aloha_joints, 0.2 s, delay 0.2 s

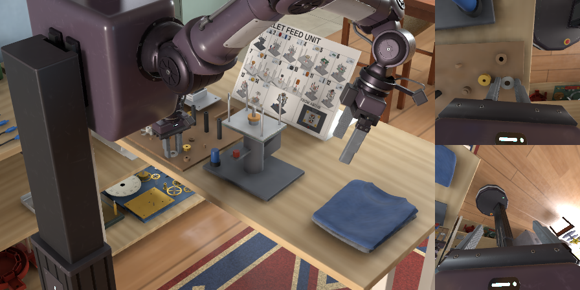R joints -1 135 -17 114 -76 51 153, 271 -439 1209, -36 17 -92, -73 -67 16, 110. L joints 68 41 -122 79 -41 -8 32, 420 274 781, 0 0 -100, -99 12 0, 30. Torso joints 879. Base. Camera -638 -1048 1914, 57 61 -55, 72 -69 -1
[1.187, 0.720, -2.138, 1.379, -0.713, -0.140, 0.566, 0.27, -0.017, 2.352, -0.289, 1.989, -1.330, 0.892, 2.667, 1.00, 0.879, 0.000, 0.000, 0.000]

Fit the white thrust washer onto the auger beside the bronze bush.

[1.322, 0.775, -2.140, 1.527, -0.820, -0.146, 0.581, 0.16, -0.017, 2.352, -0.289, 1.988, -1.330, 0.893, 2.666, 1.00, 0.879, 0.000, 0.000, 0.000]
